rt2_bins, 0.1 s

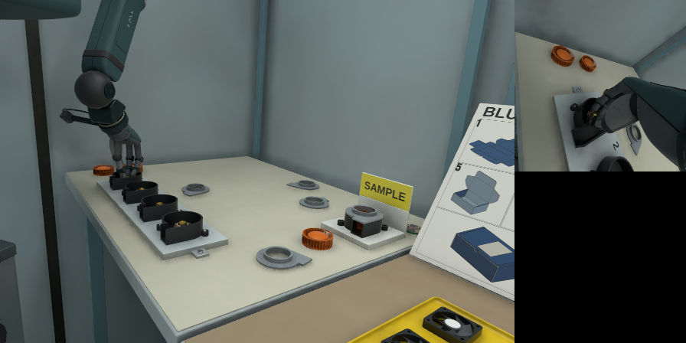R 379 29 41, 1 0 -100, 100 4 1, 11, tips 15 34 125, 23 61 126, 6 58 124. Base. Camera -354 -562 286, 92 31 -24, 33 -94 5

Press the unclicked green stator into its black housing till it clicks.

0 128 128 127 128 128 128 220 128 128 128 128 128 127 128 129 128 128 128 128
